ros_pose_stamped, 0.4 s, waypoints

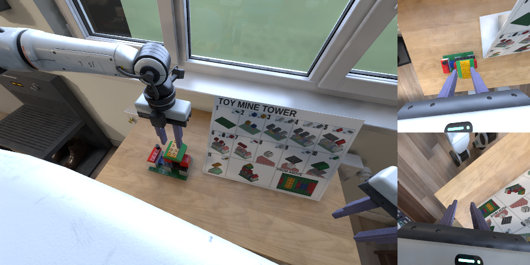R 320 -271 176, 0 0 -100, 65 76 0, 40. L 373 216 171, 0 0 -100, 10 -99 0, 41. Base. Head 22 52. Camera 139 28 587, 57 23 -79, 38 -93 0
right_pose: {position: {x: 0.3201, y: -0.2708, z: 0.1757}, orientation: {x: 0.346, y: 0.938, z: 0.000, w: 0.000}}
right_gripper: {position: 0.0405}
left_pose: {position: {x: 0.3726, y: 0.2159, z: 0.1706}, orientation: {x: 0.999, y: 0.050, z: 0.000, w: 0.001}}
left_gripper: {position: 0.0408}
base: {forward: 0.0000, left: 0.0000, turn_left: 0.000}
head: {pan: 0.385, tilt: 0.909}

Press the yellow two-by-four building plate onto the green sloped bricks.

right_pose: {position: {x: 0.3202, y: -0.2707, z: 0.1755}, orientation: {x: 0.345, y: 0.938, z: 0.000, w: 0.000}}
left_pose: {position: {x: 0.4336, y: 0.3429, z: 0.1736}, orientation: {x: 0.999, y: 0.051, z: -0.001, w: 0.000}}
base: {forward: 0.0001, left: 0.0000, turn_left: 0.000}
